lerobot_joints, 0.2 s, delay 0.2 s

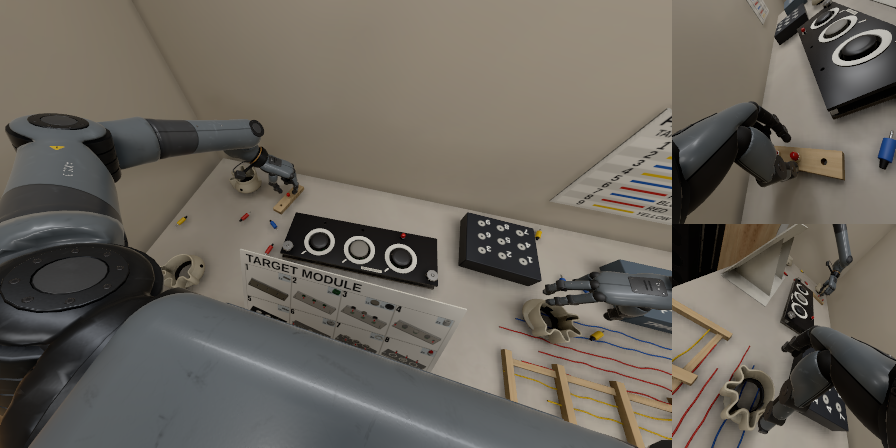R joints 46 103 -91 85 -25 64 53, 391 -469 133, 0 0 -100, 8 100 0, 96, tips 17 -13 122, 29 102 125, 6 107 125, -13 40 67. L joints 58 72 -82 78 134 -44 -75, 573 343 56, 1 0 -100, -39 92 0, 18, tips 17 -23 123, 26 -70 125, 6 -44 74, -13 -40 67. Torso joints 717. Base. Head 17 57. Camera 117 20 658, 52 16 -84, 29 -96 0
{"right_j1.pos": 45.7, "right_j2.pos": 103.3, "right_j3.pos": -90.9, "right_j4.pos": 85.1, "right_j5.pos": -24.6, "right_j6.pos": 64.3, "right_j7.pos": 53.2, "right_grip.pos": 100, "right_thumb_x.pos": 16.7, "right_thumb_y.pos": -12.9, "right_thumb_z.pos": 121.8, "right_index_x.pos": 28.6, "right_index_y.pos": 101.8, "right_index_z.pos": 124.9, "right_middle_x.pos": 5.6, "right_middle_y.pos": 106.9, "right_middle_z.pos": 124.6, "right_ring_x.pos": -13.1, "right_ring_y.pos": 40.2, "right_ring_z.pos": 66.6, "left_j1.pos": 58.3, "left_j2.pos": 72.1, "left_j3.pos": -82.0, "left_j4.pos": 78.3, "left_j5.pos": 134.1, "left_j6.pos": -44.0, "left_j7.pos": -75.1, "left_grip.pos": 19, "left_thumb_x.pos": 17.1, "left_thumb_y.pos": -22.8, "left_thumb_z.pos": 123.3, "left_index_x.pos": 25.6, "left_index_y.pos": -70.3, "left_index_z.pos": 125.2, "left_middle_x.pos": 5.6, "left_middle_y.pos": -44.0, "left_middle_z.pos": 74.4, "left_ring_x.pos": -13.1, "left_ring_y.pos": -40.0, "left_ring_z.pos": 66.9, "t1.pos": 716.5, "forward.pos": 0.0, "left.pos": 0.0, "turn_left.pos": 0.0, "pan.pos": 17.2, "tilt.pos": 57.3}

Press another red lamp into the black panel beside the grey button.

{"right_j1.pos": 45.7, "right_j2.pos": 103.3, "right_j3.pos": -90.9, "right_j4.pos": 85.1, "right_j5.pos": -24.6, "right_j6.pos": 64.3, "right_j7.pos": 53.2, "right_grip.pos": 100, "right_thumb_x.pos": 16.6, "right_thumb_y.pos": -12.7, "right_thumb_z.pos": 122.0, "right_index_x.pos": 29.5, "right_index_y.pos": 105.8, "right_index_z.pos": 123.0, "right_middle_x.pos": 5.6, "right_middle_y.pos": 107.0, "right_middle_z.pos": 124.6, "right_ring_x.pos": -13.2, "right_ring_y.pos": 40.2, "right_ring_z.pos": 66.2, "left_j1.pos": 57.3, "left_j2.pos": 70.7, "left_j3.pos": -81.5, "left_j4.pos": 76.6, "left_j5.pos": 134.0, "left_j6.pos": -43.9, "left_j7.pos": -76.0, "left_grip.pos": 18, "left_thumb_x.pos": 17.2, "left_thumb_y.pos": -22.7, "left_thumb_z.pos": 123.3, "left_index_x.pos": 25.6, "left_index_y.pos": -70.4, "left_index_z.pos": 125.2, "left_middle_x.pos": 5.6, "left_middle_y.pos": -44.1, "left_middle_z.pos": 74.3, "left_ring_x.pos": -13.2, "left_ring_y.pos": -39.9, "left_ring_z.pos": 66.9, "t1.pos": 716.5, "forward.pos": 0.0, "left.pos": 0.0, "turn_left.pos": 0.0, "pan.pos": 17.1, "tilt.pos": 57.3}
